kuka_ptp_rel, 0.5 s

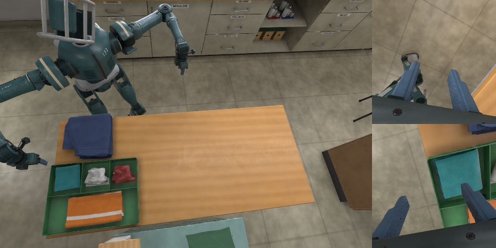R joints 43 99 -41 99 -83 90 36, 337 -542 220, 0 0 -100, 55 84 0, 80. L joints 97 100 -97 121 -91 90 -88, 307 447 175, 0 0 -100, 94 -34 1, 44. Torso joints 412. Base. Camera 938 -159 1323, -25 30 -92, 64 76 8

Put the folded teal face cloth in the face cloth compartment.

R: PTP_REL {A1 5.23, A2 16.23, A3 -8.67, A4 18.79, A5 7.42, A6 -7.83, A7 4.80}
